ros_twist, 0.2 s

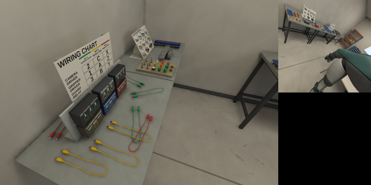R 585 -337 493, 0 0 -100, 83 -56 0, 96, tips 15 -12 123, 21 106 124, 4 106 125. Base. Head 46 41. Camera -1 233 710, 52 54 -66, 72 -70 0

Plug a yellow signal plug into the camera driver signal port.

twist: {linear: {x: 0.000, y: 0.000, z: 0.000}, angular: {x: 0.00, y: 0.00, z: 0.00}}
gripper: {position: 0.096}
thumb: {thumb_x: 0.000, thumb_y: 0.000, thumb_z: 0.000}
index: {index_x: 0.000, index_y: 0.000, index_z: 0.000}
middle: {middle_x: 0.000, middle_y: 0.000, middle_z: 0.000}
cmd_vel: {linear: {x: -0.204, y: 0.000}, angular: {z: 0.00}}
head: {pan: 0.00, tilt: 0.00}
